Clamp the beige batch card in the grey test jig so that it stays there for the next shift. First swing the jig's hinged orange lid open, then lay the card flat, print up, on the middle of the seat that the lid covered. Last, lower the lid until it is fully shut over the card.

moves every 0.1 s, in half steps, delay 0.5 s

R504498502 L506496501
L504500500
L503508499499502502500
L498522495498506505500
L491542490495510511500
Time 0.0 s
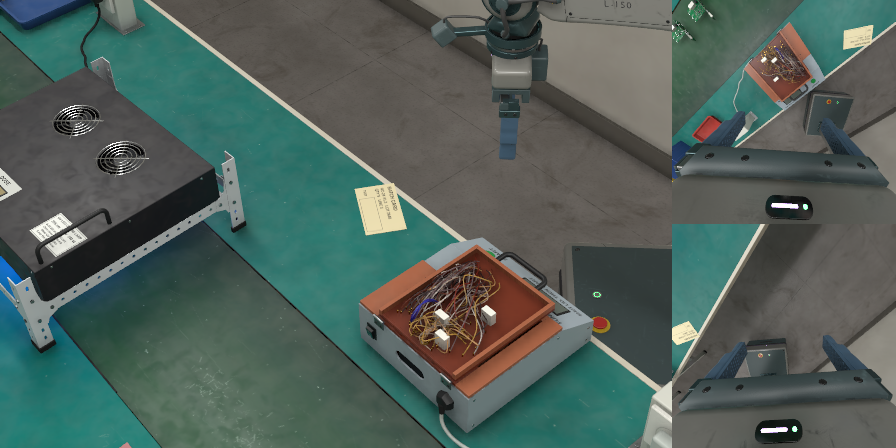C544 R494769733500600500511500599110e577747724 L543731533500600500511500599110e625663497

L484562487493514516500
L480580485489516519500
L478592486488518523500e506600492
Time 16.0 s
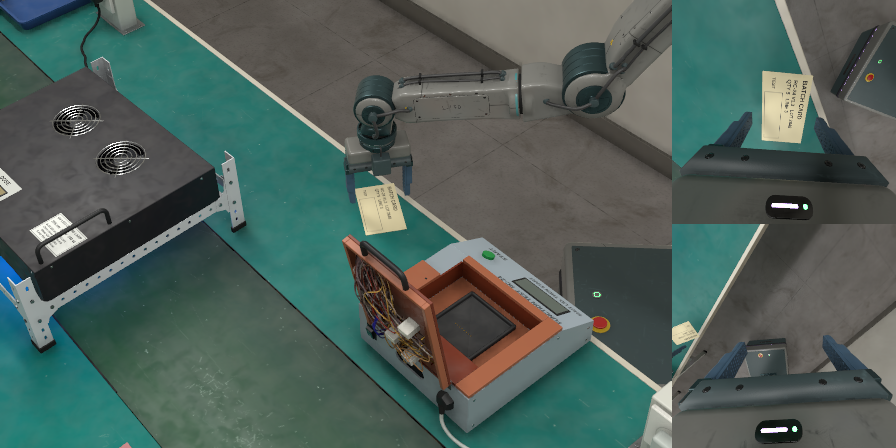C544 R494769733500600500511500599110e577748724 L500841618500600500599500515090e588769606

hold
L503502499500500500480
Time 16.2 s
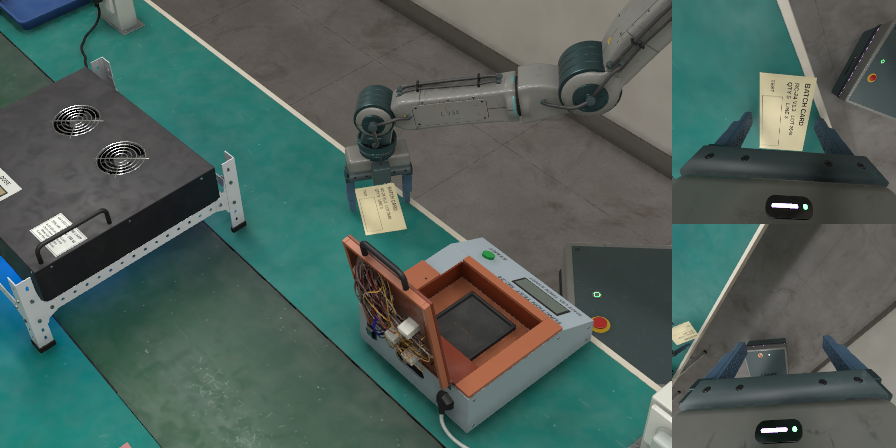C544 R493769733500600500511500599110e577748724 L499845618500600500599500515090e587768606

hold
hold
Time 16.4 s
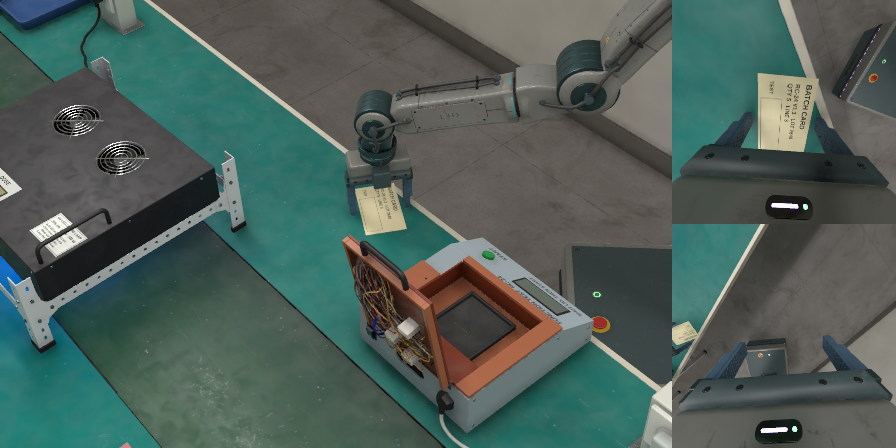C544 R493769733500600500511500599110e577748724 L499847618500600500599500515090e586767606

hold
hold
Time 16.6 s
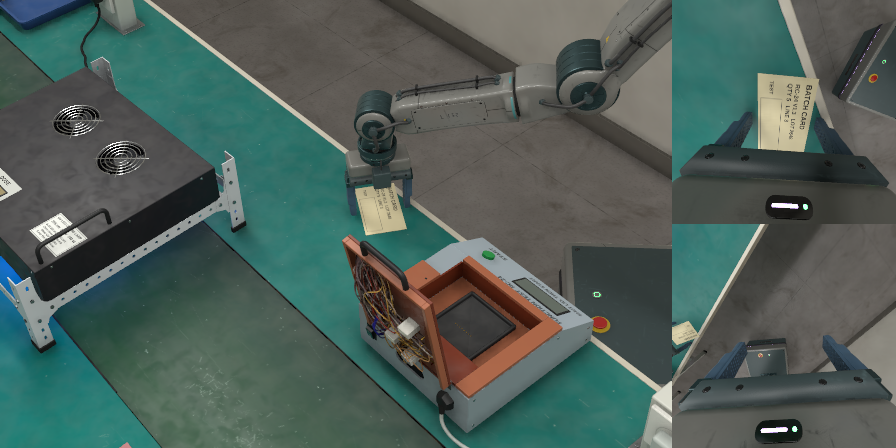C544 R494769733500600500511500599110e577748724 L499847618500600500599500515089e586767606

hold
hold
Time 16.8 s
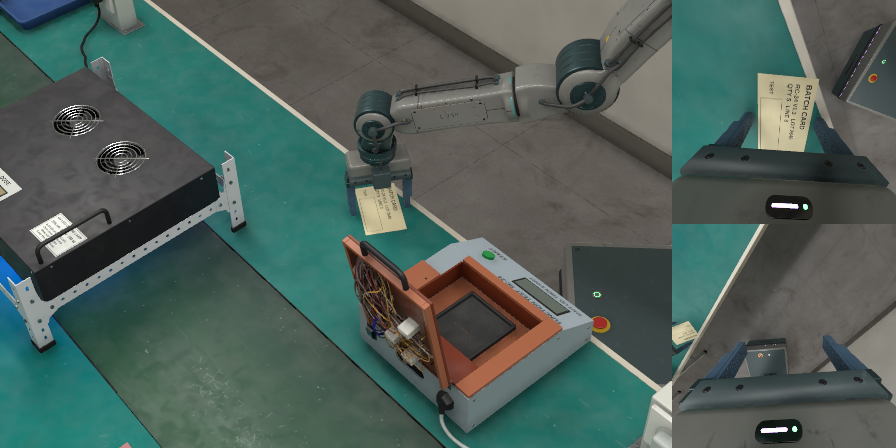C544 R494769733500600500511500599110e577748724 L499847618501600500599499515090e586767606

L502500501500500500493
hold
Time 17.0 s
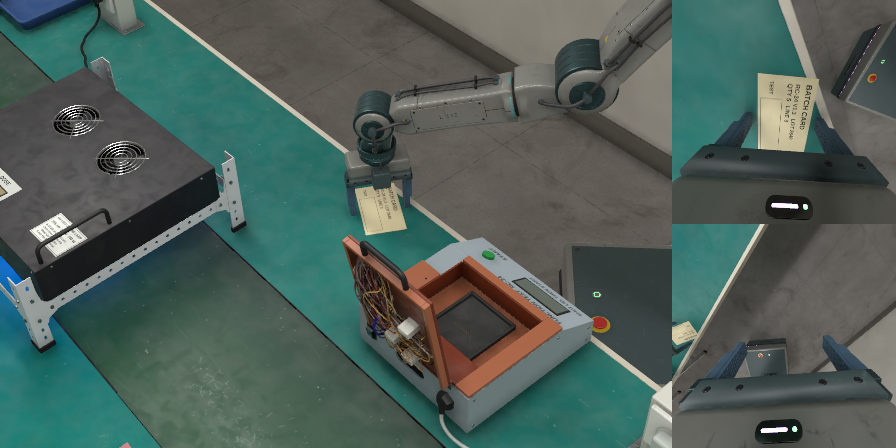C544 R494769733500600500511500599110e577748724 L499847618501600500599499515090e585767606

L502500501500500500504
hold
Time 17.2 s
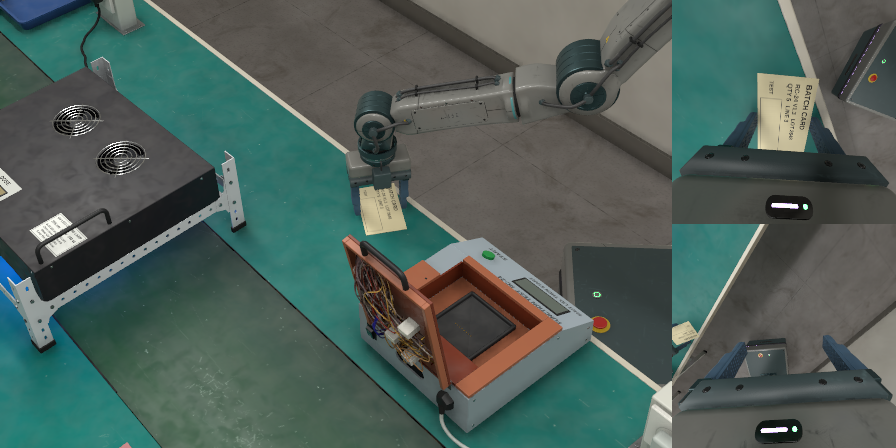C544 R494769733500600500511500599110e577748724 L500847618500600500599500515075e586767606

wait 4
L502490501
L503476499
L503448493
L511426481500496500500
L518412458498492499500
L529410434497486497500
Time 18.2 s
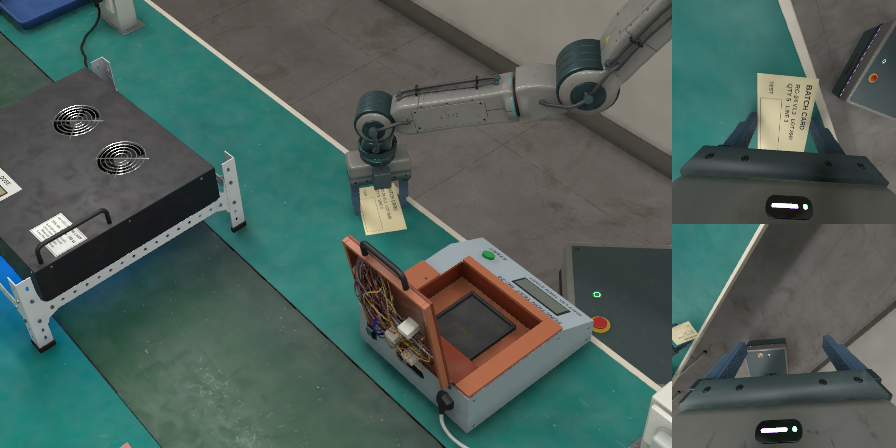C544 R494769733500600500511500599110e577748724 L500847618500600500599500515075e586767606

L536414413496482494500
L541420400494478493500
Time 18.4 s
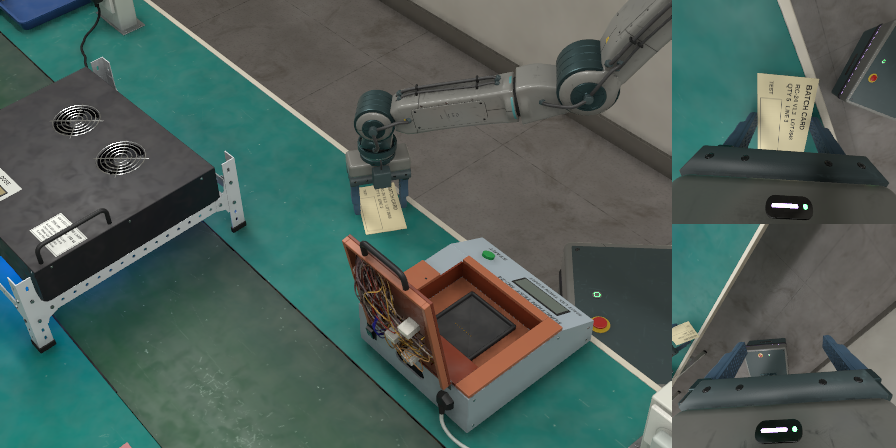C544 R493769733500600500511500599110e577748724 L499847618500600500599500515075e586767606

L545428393494478493500
L546432389496476494500
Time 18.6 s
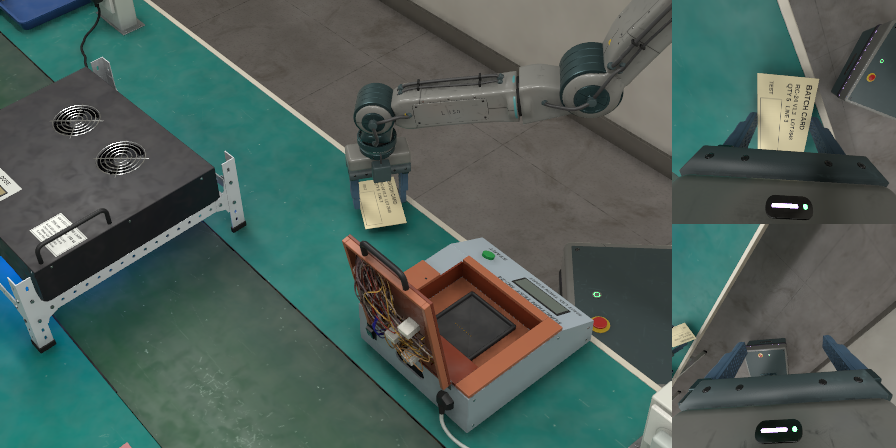C544 R493769733500600500511500599110e577748724 L500841617500600500599500515075e588769606

L548440386498478495500
L549448382497478497500
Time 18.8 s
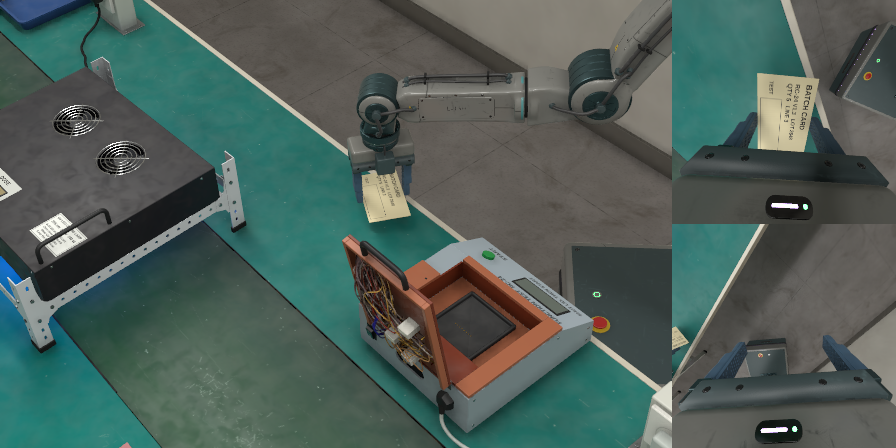C544 R494769733500600500511500599110e577748724 L502834613501600499598500519075e591771603

L548460379499478497500
L549470377498480499500
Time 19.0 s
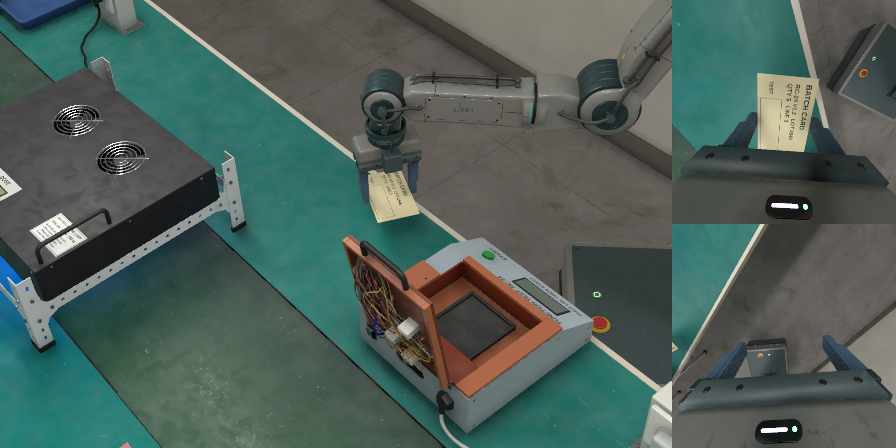C544 R494769733500600500511500599110e577748724 L505827605502600498597498524075e594773598

L547480377501480503500
L548488375501482503500
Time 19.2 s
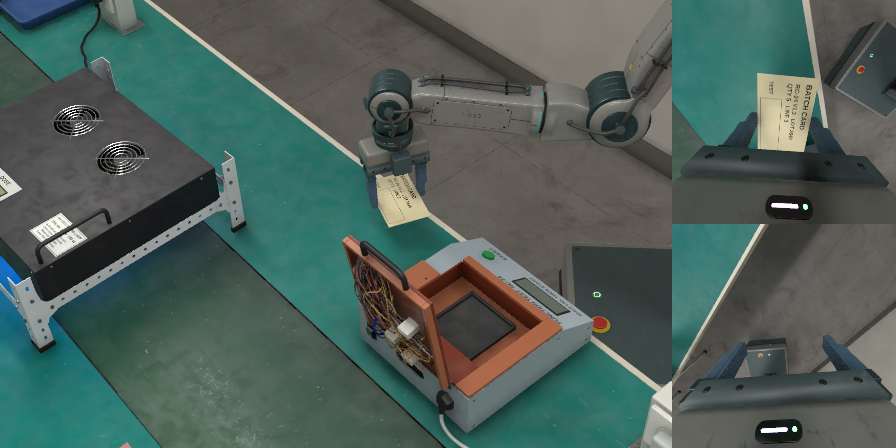C544 R493769733500600500511500599110e577748724 L508822596504600497595497531075e596774591

L548492375502482505500
L549496377502482505500
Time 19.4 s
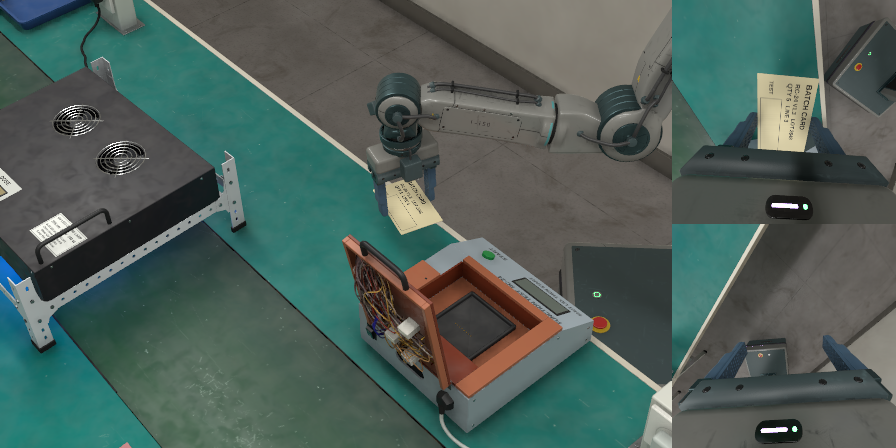C544 R493769733500600500511500599110e577748724 L512817586505600497593497537075e599774582

L549498377504482506500
L548500379504482506500
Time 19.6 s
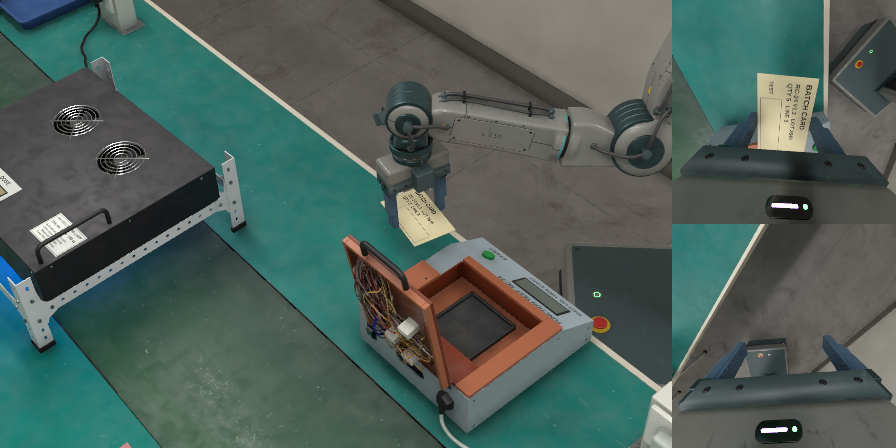C544 R494769733500600500511500599110e577748724 L516814576506600496590497543075e602774573

L544500388504482506500
L540504404503484503500
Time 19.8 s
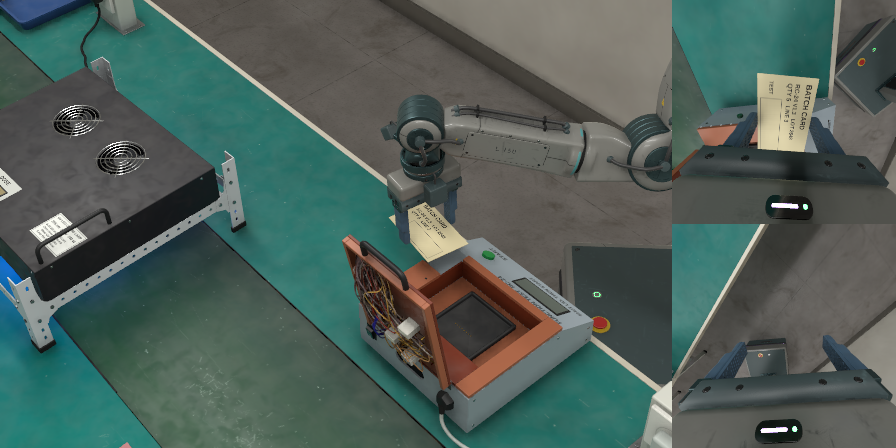C544 R493769733500600500511500599110e577748724 L520814566505600497588497548075e607772563

L530510432501490503500
L518516460
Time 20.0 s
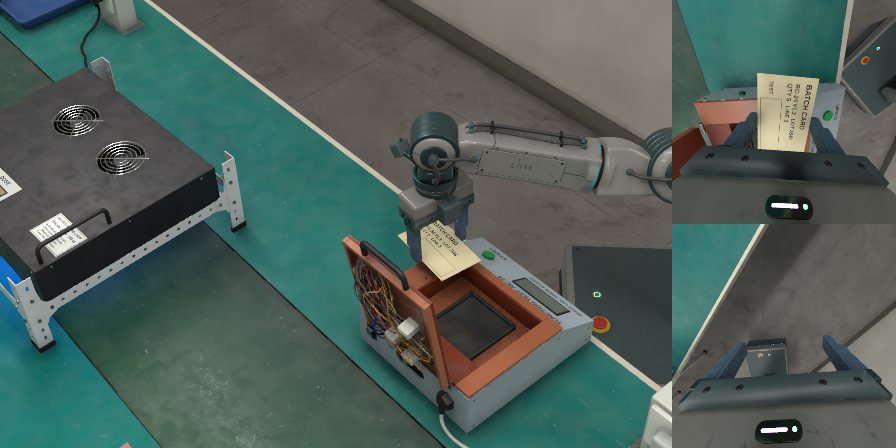C544 R493769733500600500511500599110e577747724 L523813555504600498585498552075e612770552

L509514484
hold
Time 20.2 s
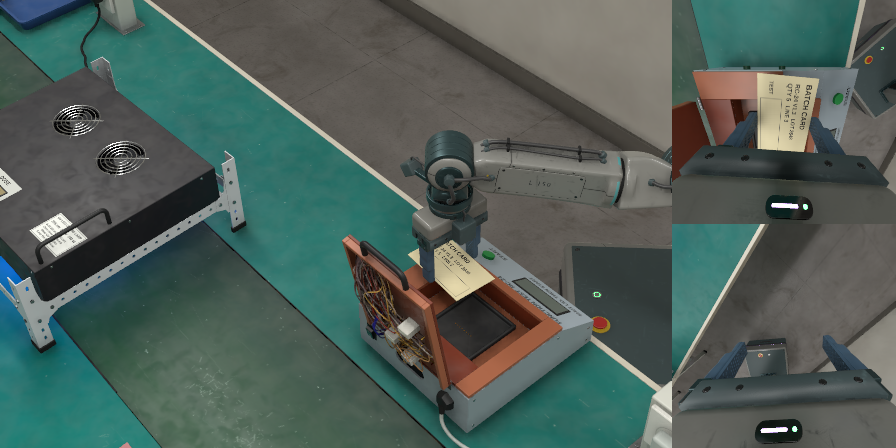C544 R494769733500600500511500599110e577747724 L527814545502600499583499556075e617765542

hold
hold
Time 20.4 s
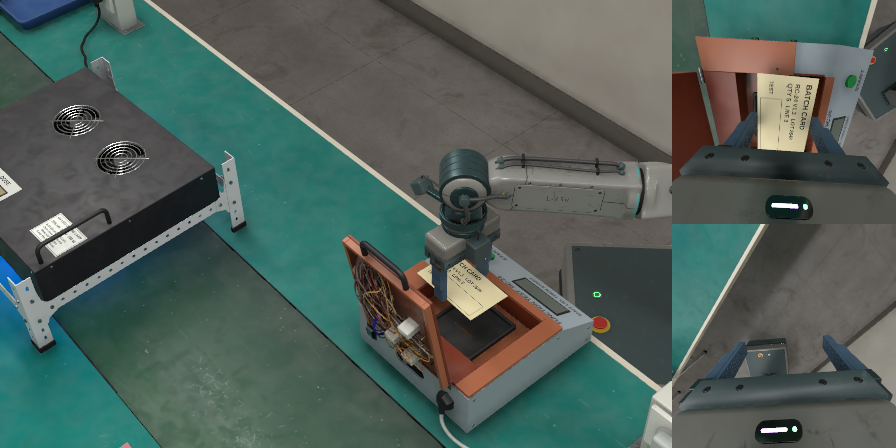C544 R494769733500600500511500599110e577747724 L531814536500600500580499560075e621761534

L502496501500498500500
hold
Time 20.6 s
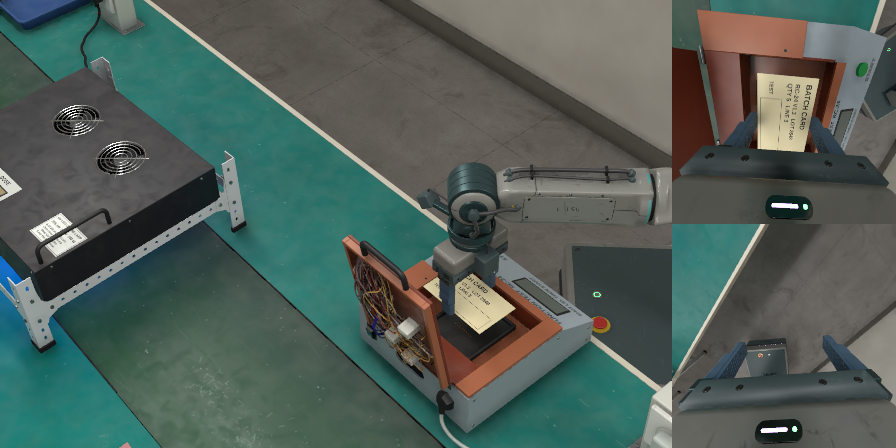C544 R494769733500600500511500599110e577747724 L533815532500600501578500562075e623759530

hold
hold
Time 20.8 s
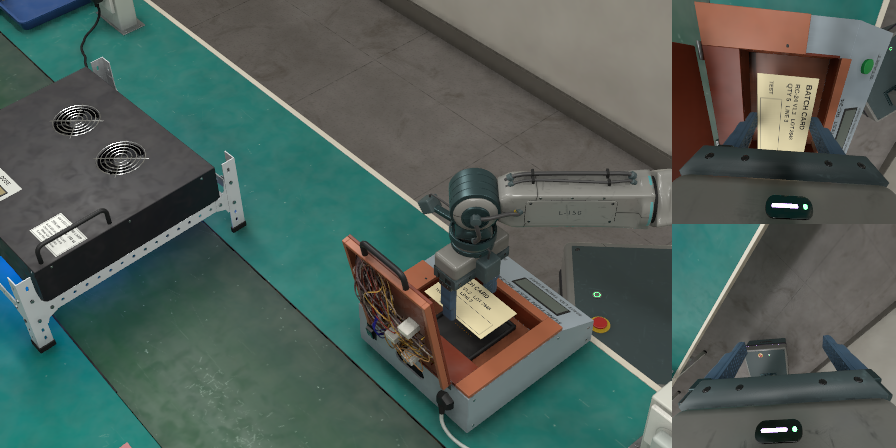C544 R493769733500600500511500599110e577747724 L533817531500600500578500562075e624759530

hold
hold
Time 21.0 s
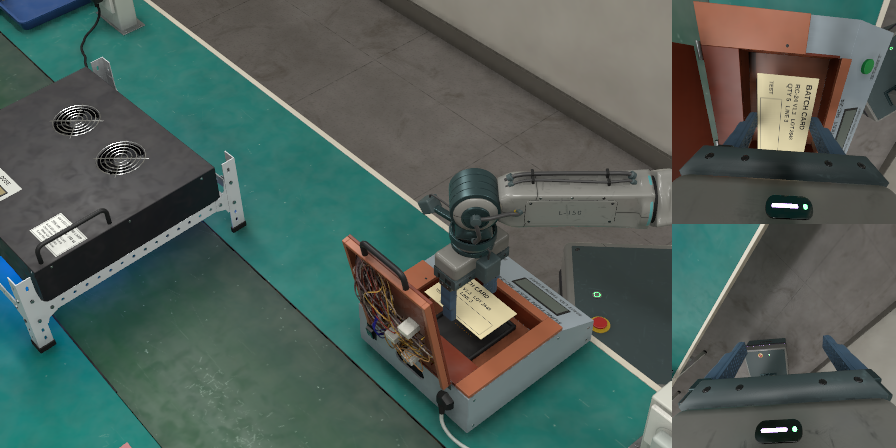C544 R493769733500600500511500599110e577747724 L533817531500600500578500562075e624759530

L503496503
L504496506
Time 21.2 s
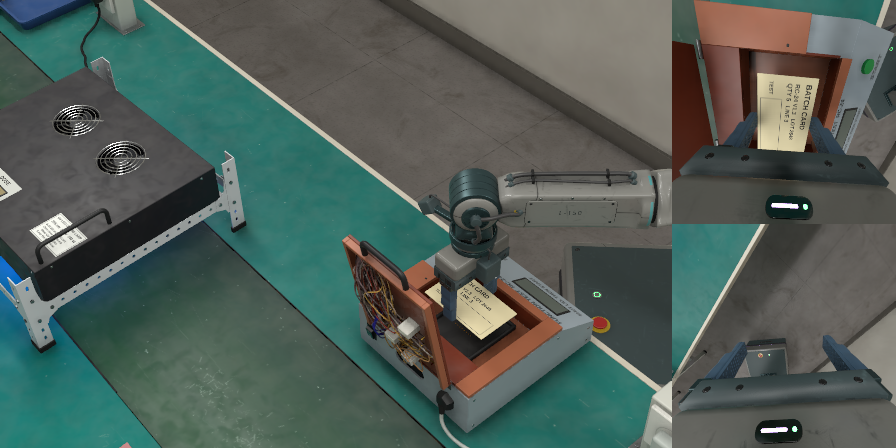C544 R494769733500600500511500599110e577747724 L533817531500600500578500563075e624759530

hold
hold
hold
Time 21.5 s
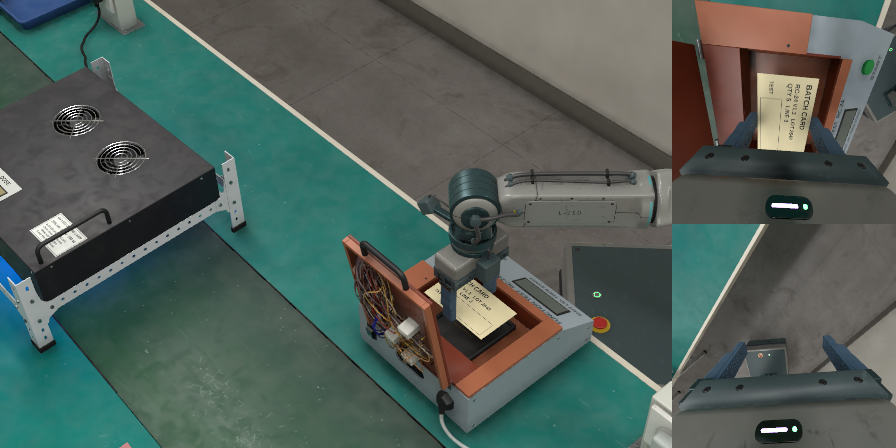C544 R493769733500600500511500599110e577747724 L533817531500600500578500563075e623759530

hold
L502510501
L502524501
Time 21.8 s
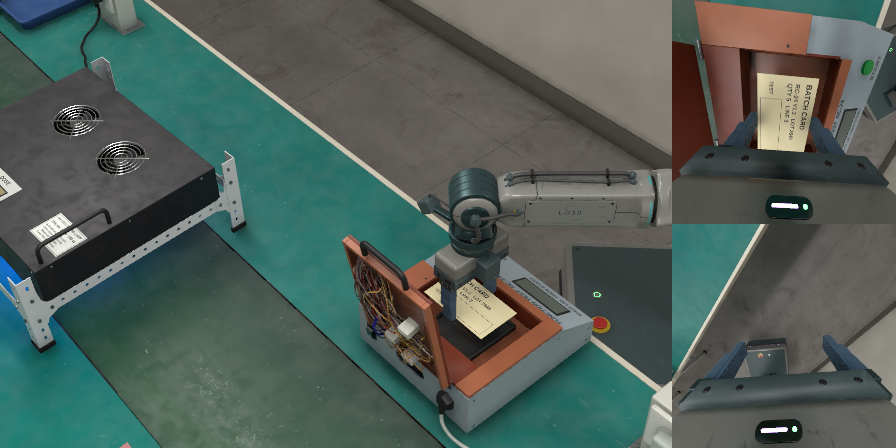C544 R493769733500600500511500599110e577747724 L533817531500600500578500563075e623759530

L502546501
L501560503
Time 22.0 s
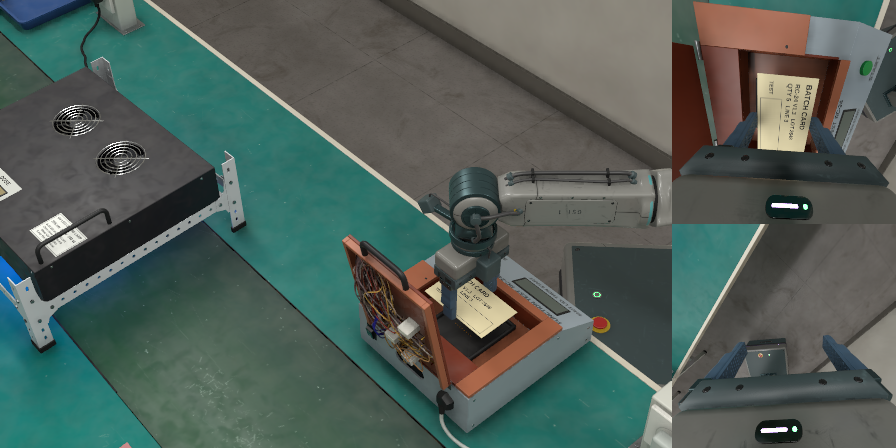C544 R493769733500600500511500599110e577747724 L533817531500600500578500563075e624759531

L501560503
L501548503499500502514
L504526502499500502509
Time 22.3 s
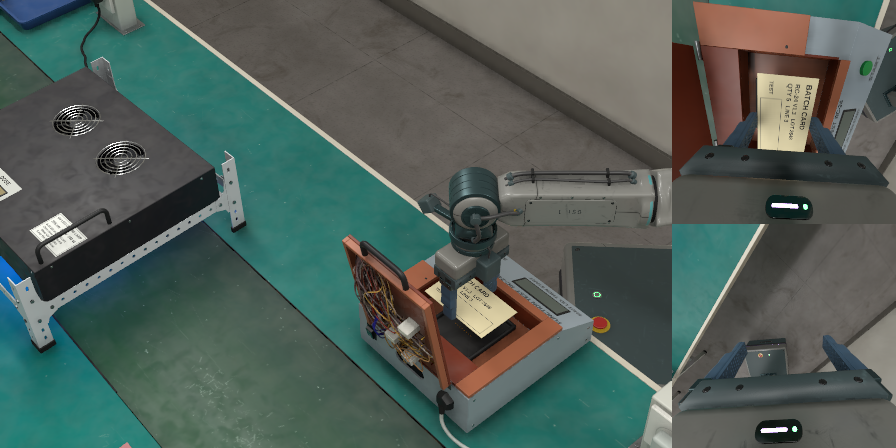C544 R493769733500600500511500599110e577747724 L533817531500600500578500563075e624759531

L504510502
hold
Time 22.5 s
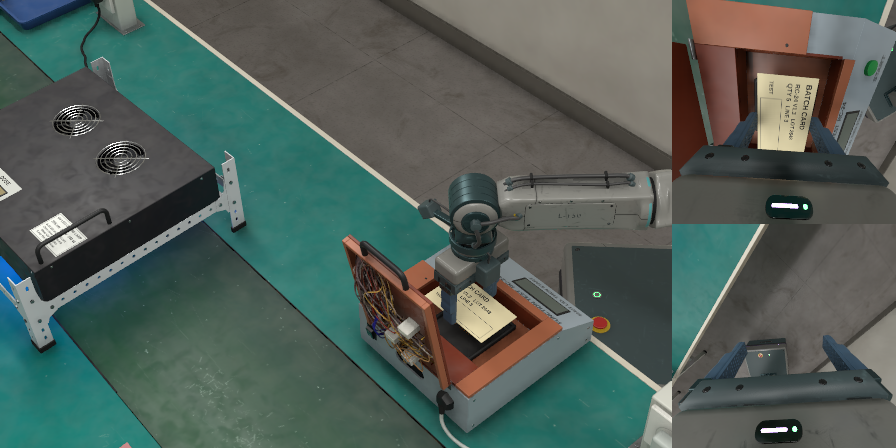C544 R494769733500600500511500599110e577747724 L533820531500600500578500563075e623760532

hold
hold
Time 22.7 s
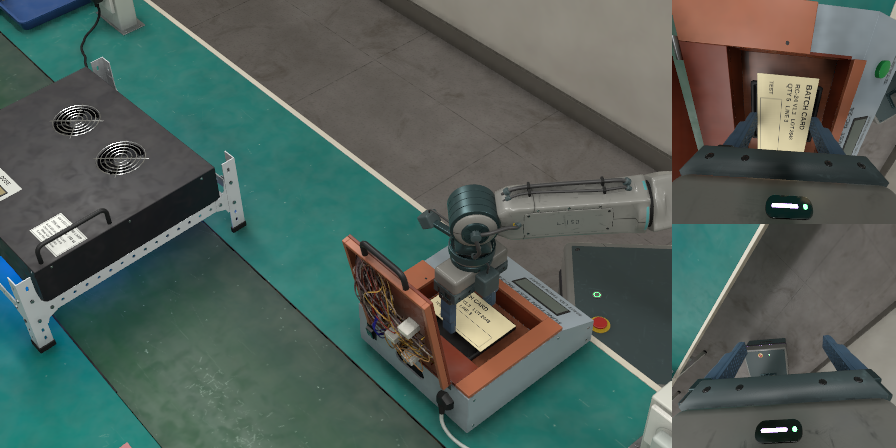C544 R493769733500600500511500599110e577747724 L533826531500600501578499563075e623762535

hold
hold
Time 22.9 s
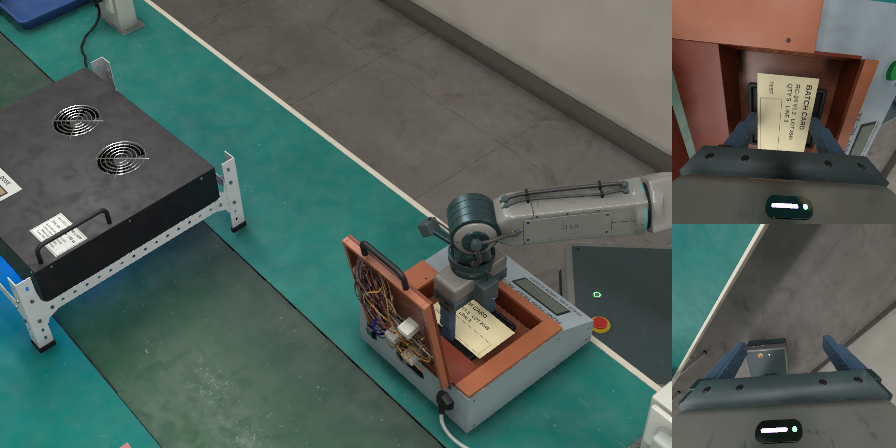C544 R493769733500600500511500599110e577747724 L533830532500600501578500563075e623763536

L502486501
L502470501
